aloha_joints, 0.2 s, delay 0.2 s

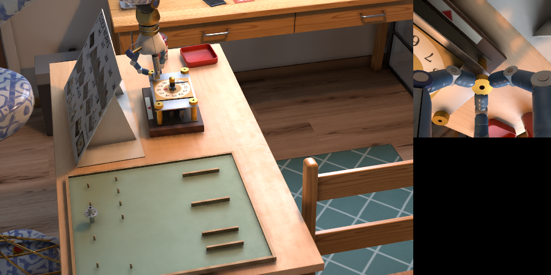R joints 2 53 29 83 -30 51 -66, 583 152 88, 0 0 -100, -20 98 0, 18, tips 0 -18 132, 15 9 132, -15 7 132. Torso joints 582. Base. Camera 427 -1663 1183, 14 79 -59, 98 -19 -2
[0.032, 0.930, 0.497, 1.447, -0.517, 0.892, -1.150, 0.13, 0.000, -0.018, 0.132, 0.015, 0.009, 0.132, -0.015, 0.007, 0.132, 0.582, 0.000, 0.000, 0.000]

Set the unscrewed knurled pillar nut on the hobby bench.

[0.147, 0.991, 0.695, 1.449, -0.712, 0.964, -2.001, 0.03, 0.000, -0.011, 0.127, 0.005, 0.002, 0.124, -0.004, 0.003, 0.125, 0.582, 0.000, 0.000, 0.000]
